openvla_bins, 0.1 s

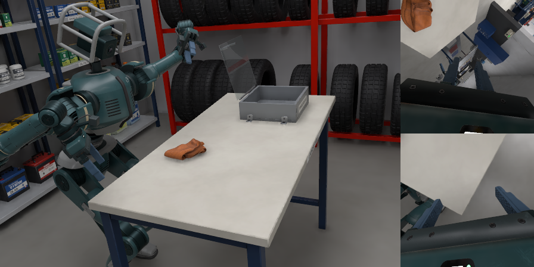R -302 103 1119, 51 75 41, 24 34 -91, 110. L -37 -303 1474, 13 74 -66, 40 -65 -65, 32. Base. Camera 1410, -11 -92 -37

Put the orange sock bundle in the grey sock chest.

128 128 128 128 128 128 254 128 128 128 128 128 128 75 126 141 132
